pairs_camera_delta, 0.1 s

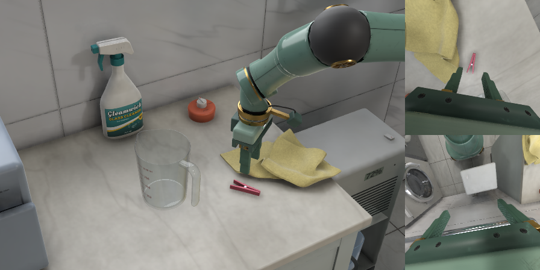R 504 -391 1433, -1 78 63, -87 30 -39, 110. L 105 57 1290, -1 78 63, -45 56 -70, 45. Camera 1750, 1 -78 -63

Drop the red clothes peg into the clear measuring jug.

R: position x=+0 y=+0 z=+0 | L: position x=+0 y=+2 z=+2 grip=+3
